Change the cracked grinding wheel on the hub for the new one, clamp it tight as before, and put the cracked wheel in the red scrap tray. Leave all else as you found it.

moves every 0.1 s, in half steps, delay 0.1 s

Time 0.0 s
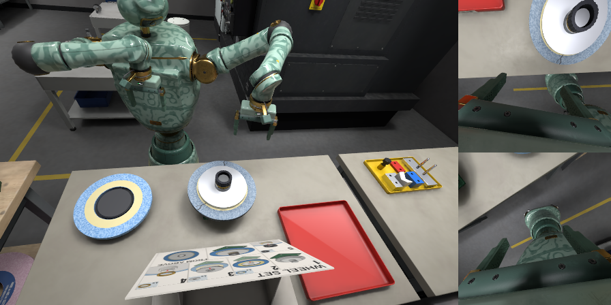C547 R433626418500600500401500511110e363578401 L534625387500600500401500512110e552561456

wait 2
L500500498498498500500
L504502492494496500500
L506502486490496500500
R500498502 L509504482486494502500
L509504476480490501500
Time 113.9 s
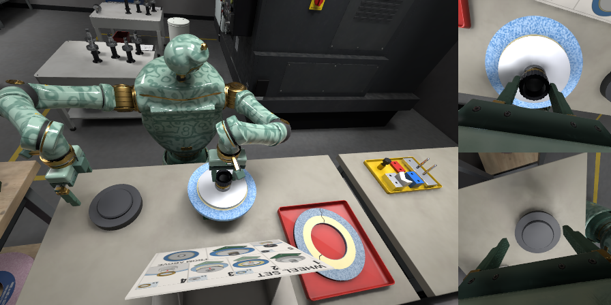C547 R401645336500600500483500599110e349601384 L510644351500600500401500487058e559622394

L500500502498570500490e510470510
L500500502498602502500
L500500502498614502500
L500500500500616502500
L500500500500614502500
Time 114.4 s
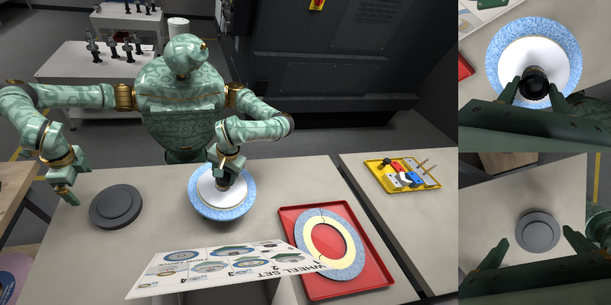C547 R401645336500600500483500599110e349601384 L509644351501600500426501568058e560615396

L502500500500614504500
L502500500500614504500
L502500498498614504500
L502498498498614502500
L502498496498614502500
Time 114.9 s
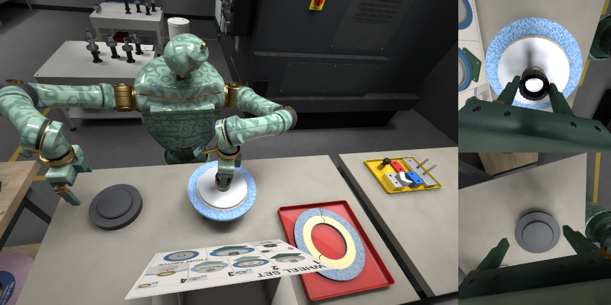C547 R401645336500600500483500599110e349601384 L509644351500600500523500597058e561609398

L502498496498614502500
L502498494496614502500
L502498494496614502500
L500498492496614504500
L500498492496614504500
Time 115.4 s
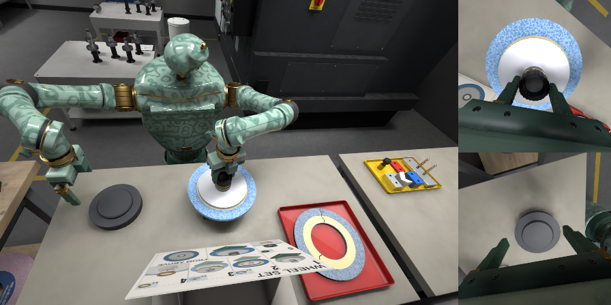C547 R401645336500600500483500599110e349601384 L510645352501600502596499527058e561604400

L498498492494614506500
L498498492494614506500
L496498492496614506500
L496498494498614506500
L496498494498616506500
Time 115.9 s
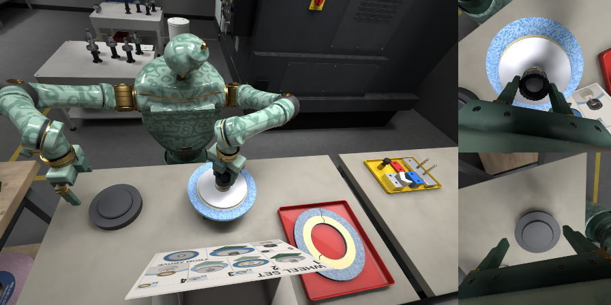C547 R402645336500600500483500599110e349601384 L510645351502600501570499429058e560600401

L494498494498616508500
L494498496500614506500
L496498496500614504500
L496498496500614504500
L496498496500614504500
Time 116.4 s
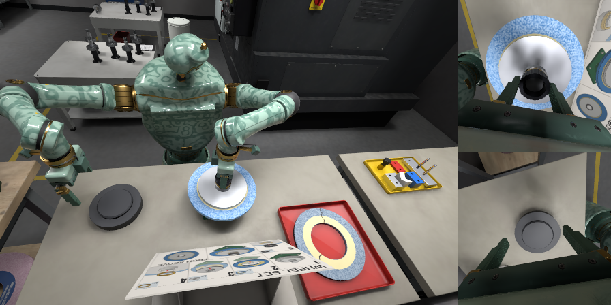C547 R401645336500600500483500599110e349601384 L510645351501600500471500404058e560597403

L496498496500614504500
L496498496500614504500
L496498496498614504500
L496498496496614504500
L496498498496594504500
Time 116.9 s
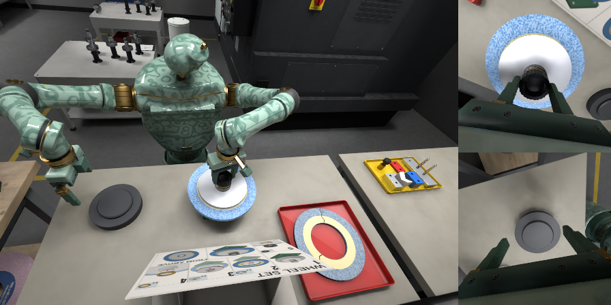C547 R401645336500600500483500599110e349601384 L510645351501600501402501479058e559595403

L496498498498548504500
hold
hold
L496498498498502504513
hold
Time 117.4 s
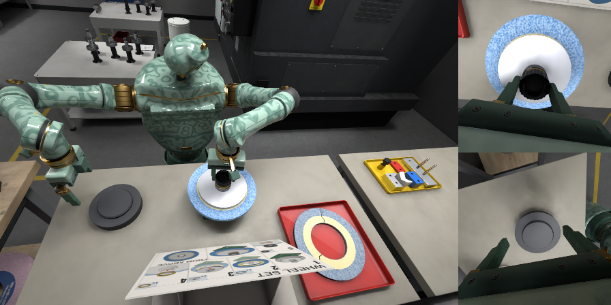C547 R401645336500600500483500599110e349601384 L510645351501600500400501500063e559595403

hold
L500498500
L500498502500494500500
L500498502500458500500
L500498500500414498500
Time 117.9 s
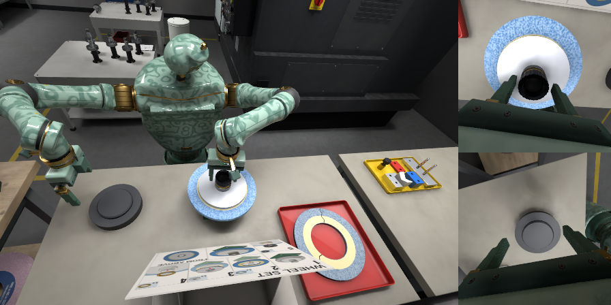C547 R401645336500600500483500599110e349601384 L509645351500600500401500487070e559595403

L500500500502392498500e500510494
L500500502502388498500
L500500502500388498500
L500498502500388498500
L500498502502388498500
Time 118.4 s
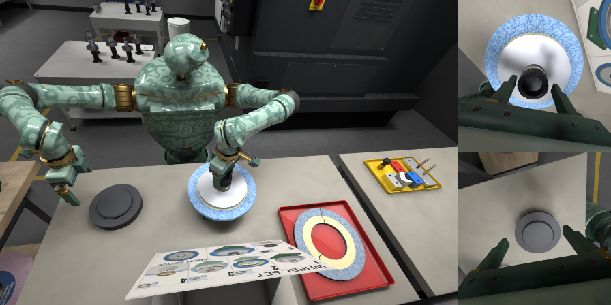C547 R401645336500600500483500599110e349601384 L510645351500600500461500408070e560597402

L500500502502388498500
L500500500500388498500
L500498500500388498500e504516494
L500498502500388498500
L500500502500388498500
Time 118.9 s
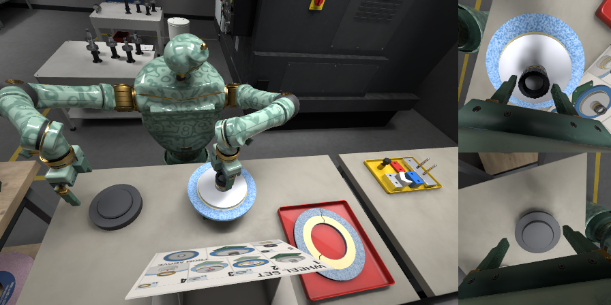C547 R401645336500600500483500599110e349601384 L509645350500600500562500422070e561601401

L500500502502386498500
L500500502502388498500
L500498500500388498500
L500498500500388498500
L500500502502388498500
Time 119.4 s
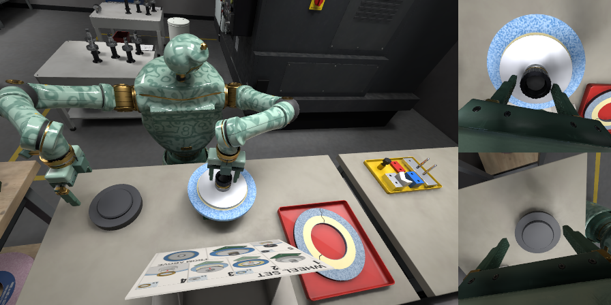C547 R401645336500600500483500599110e349601384 L509645350500600500599500517070e561604400

L500500502502388498500
L500500502502388498500e500520492
L500498502502388498500
L500500502502388498500
L500500502502388498500
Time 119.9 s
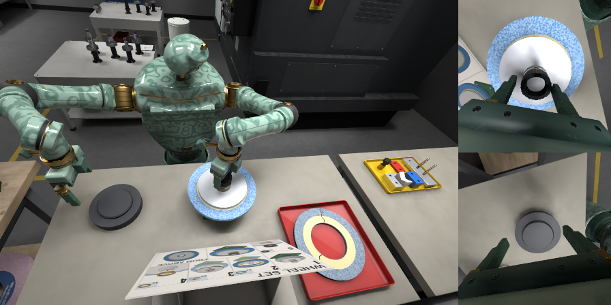C547 R401645336500600500483500599110e349601384 L509645350500600500533500594070e562608399

L500500502502388496500
L500498500502388496500
L500498500500388498500
L500500502500388498500e498528492
L500500502502388498500
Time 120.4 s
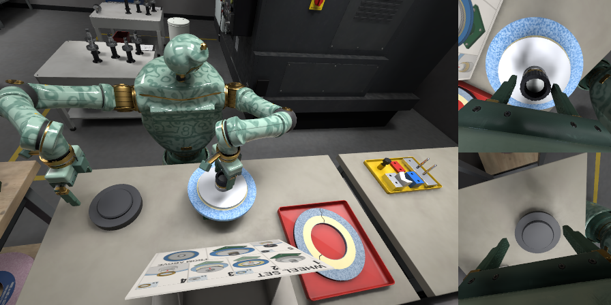C547 R401645336500600500483500599110e349601384 L510645350500600499433501574070e561614397

L500500502502388498500
L500500502502396498500
L500500502502406498500e490536488
L500498502502426498460
L498500500500464500460
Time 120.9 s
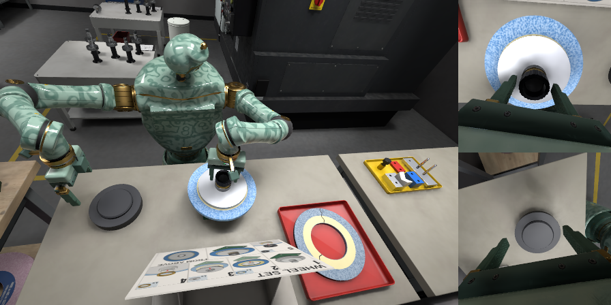C547 R401645336500600500483500599110e349601384 L509645351500600500400500492062e559622394

L500500500500492500460
L498500502500500500490
L498500502500522500490
L498500502498568502490e512472510
L498500502498602502500
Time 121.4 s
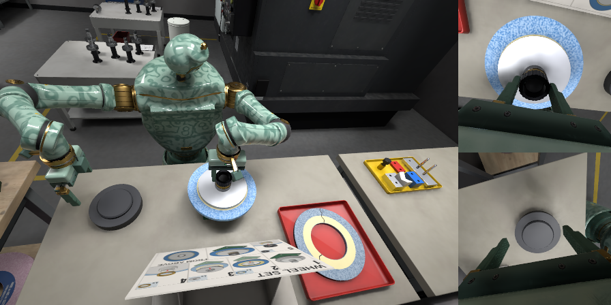C547 R401645336500600500483500599110e349601384 L510645350500600500401500510058e560620394

L500500502498614502500
L500498502500616502500
L500498502500614502500
L502498500500612502500
L502498500500612504500
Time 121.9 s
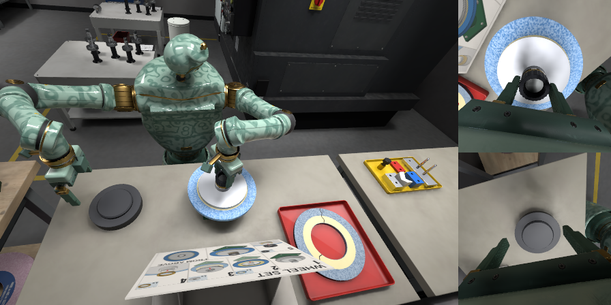C547 R401645336500600500483500599110e349601384 L509645351501600500461500592058e561613397

L502498498498614504500
L502498498498614502500
L504498496498614500500
L502498496496614502500
L502498494496614502500
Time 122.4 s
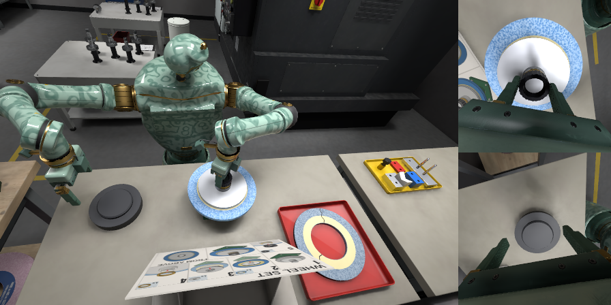C547 R401645336500600500483500599110e349601384 L509645352500600501562499579058e561607399

L502498494496614502500
L502498492496612504500
L500498492496612504500
L500498492496614504500
L498498492496614506500
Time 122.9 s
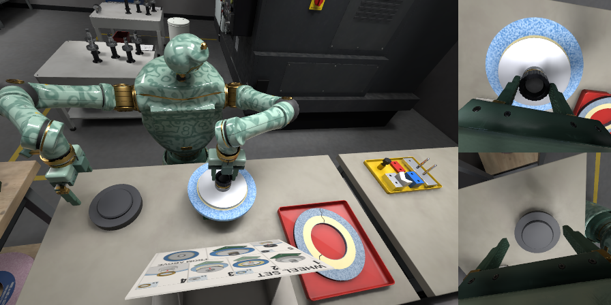C547 R401645336500600500483500599110e349601384 L510645352501600502599499484058e561602401

L498498494496614506500
L496498494496614506500
L496498494498614506500
L496498494498614506500
L494498496500614504500
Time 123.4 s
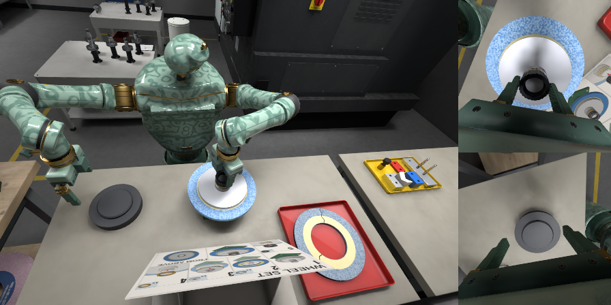C547 R402645336500600500483500599110e349601384 L510645351501600500534500406058e561599402

L494498496500614504500
L494498496500614504500
L494498496498614504500
L494498498498614504500
L494498498498614504500
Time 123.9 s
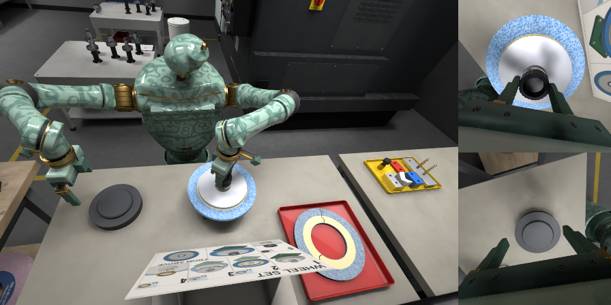C547 R401645336500600500483500599110e349601384 L510645351501600501434501425058e560597403

L494498498498614504500
L494498498498614504500
L496498498498592504500
L496498498498546504500
L496498498498514504500
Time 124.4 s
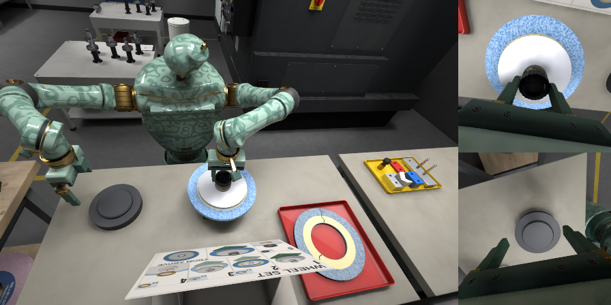C547 R401645336500600500483500599110e349601384 L510645351502600501400502499057e559595403

hold
hold
L496498500498500504513
hold
L498500500500500502500
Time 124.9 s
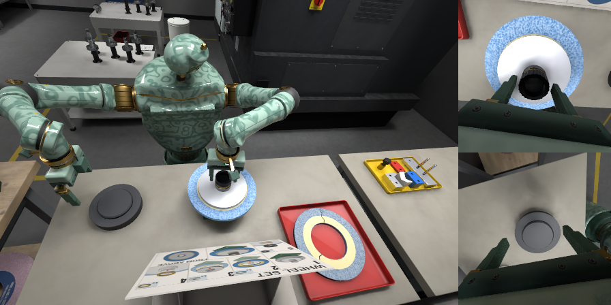C547 R401645336500600500483500599110e349601384 L509645351501600500400501501070e559595403

hold
L500498502500484500500
L500498502500450500500
L500500502500424500500
L500500500502414500500e502512494
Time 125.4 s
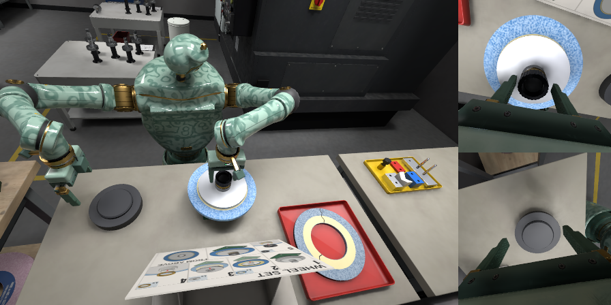C547 R401645336500600500483500599110e349601384 L509645351500600500405500468070e560596403

L500498500502414498500
L500498500500416498500
L500500502500432498460
L500500502500464500460
L500498502500490500460
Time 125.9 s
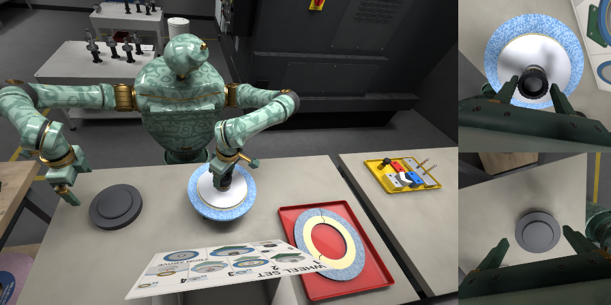C547 R402645336500600500483500599110e349601384 L510645351500600501444501417058e560597403

L498498496498500500490
L498498496498516500490
L498498496498546502490
L498498496498566502500
L498498496498570502500
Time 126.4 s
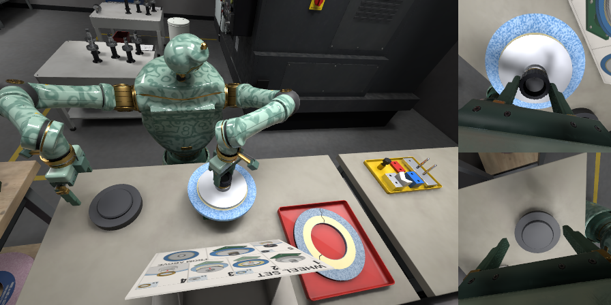C547 R401645336500600500483500599110e349601384 L510645351500600501424501435057e560597403

L496498496498566502500
L496498496498558502500
L496498498498552502500
L496498498498542500500
L496498500498532502500
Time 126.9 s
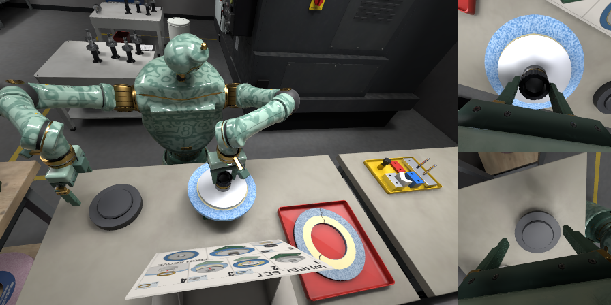C547 R401645336500600500483500599110e349601384 L510645351501600501403501475058e559596403

L496498500498530502500
L496498500498524502500
L496498500
hold
hold
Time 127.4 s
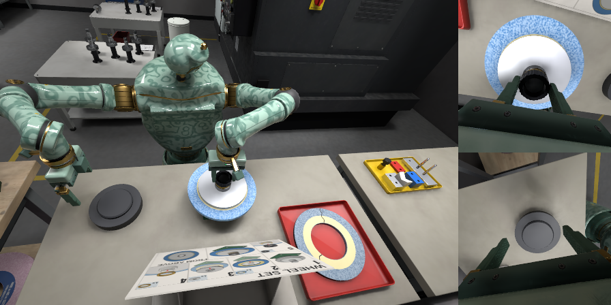C547 R401645336500600500483500599110e349601384 L510645351501600500401501488058e559596403

L496498500500510502500
L496498500500514502500
L496498500498512502500
hold
hold
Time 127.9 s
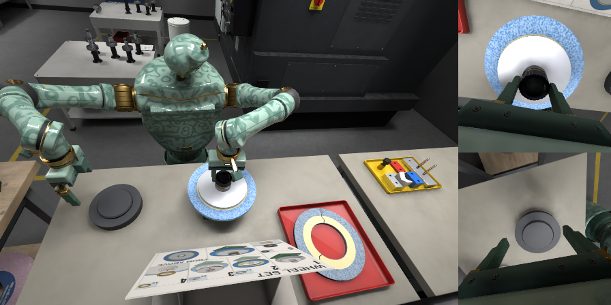C547 R401645336500600500483500599110e349601384 L510645351501600500400501494057e559596403

L496498500500510500500
L496498500500514502500
L496498500500512502500
hold
L496498502498508502500
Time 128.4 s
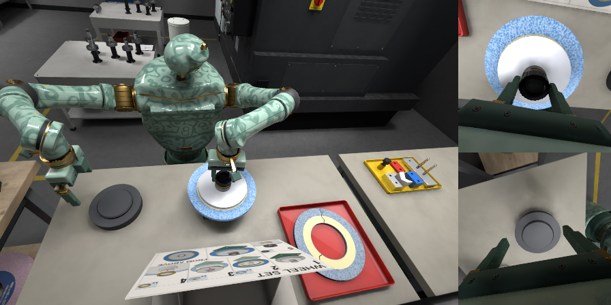C547 R401645336500600500483500599110e349601384 L510645350501600501400501497057e559595403

hold
hold
L496498502500506502526
hold
hold
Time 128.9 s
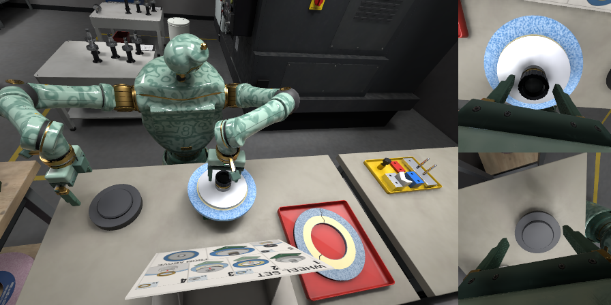C547 R401645336500600500483500599110e349601384 L509645351500600500400500499083e559595403

hold
L502496500500500500527
L500476502500496500500
L500452504500490500500
L504432510500482500500
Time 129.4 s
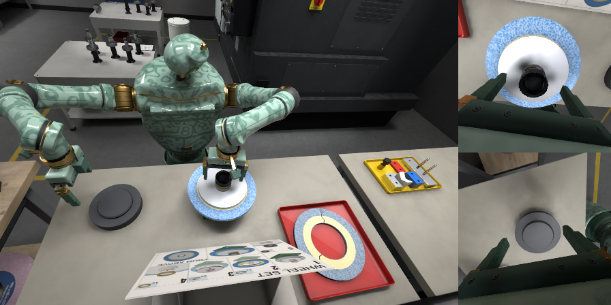C547 R401645336500600500483500599110e349601384 L510640351500600500400500496110e558593404

L509422520500476500500
L525436543500472498500
L538458567500470498500
L543472582500472500500
L543476582500474500500
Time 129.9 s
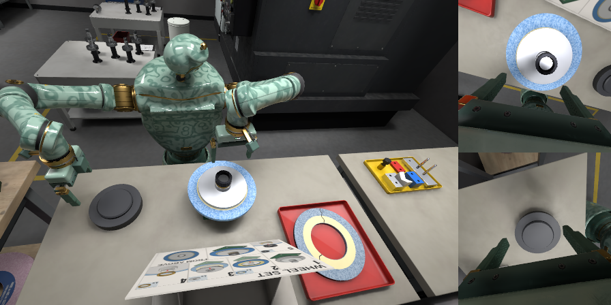C547 R401645336500600500483500599110e349601384 L517626364500600499404500471110e566586416

L538482569502478500500
L528486555502482500500
L515492531
L506498510
L500500502502500498500
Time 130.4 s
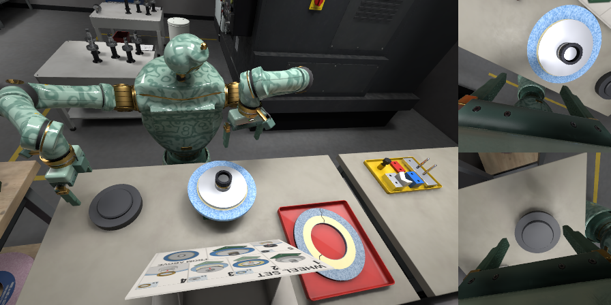C547 R401645336500600500483500599110e349601384 L523623376500600500409500459110e573586425

hold
hold
hold
hold
hold
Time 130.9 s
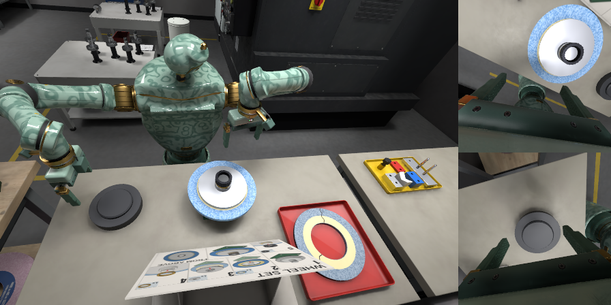C547 R401645336500600500483500599110e349601384 L523623376500600500409501458110e573586425

hold
hold
hold
hold
hold
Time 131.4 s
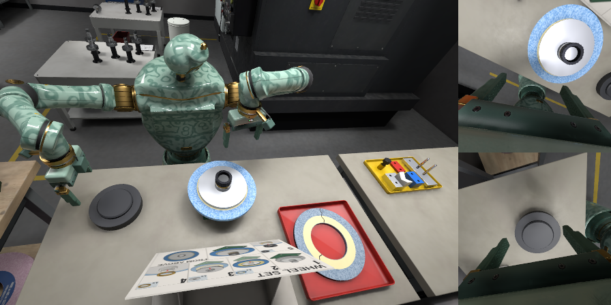C547 R401645336500600500483500599110e349601384 L523623376500600500409501459110e573586425

done
